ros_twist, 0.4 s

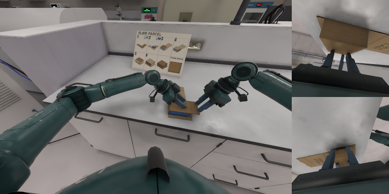R 452 -227 948, 3 38 -93, -100 8 0, 36. L 462 -151 953, -7 -78 -62, 100 -9 0, 36. Base. Camera 112 7 1302, 73 6 -68, 8 -100 0

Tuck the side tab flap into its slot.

right_twist: {linear: {x: 0.000, y: 0.005, z: -0.025}, angular: {x: 0.00, y: 0.00, z: 0.00}}
right_gripper: {position: 0.036}
left_twist: {linear: {x: 0.000, y: 0.000, z: 0.000}, angular: {x: 0.00, y: 0.00, z: 0.00}}
left_gripper: {position: 0.036}
cmd_vel: {linear: {x: 0.000, y: 0.000}, angular: {z: 0.000}}
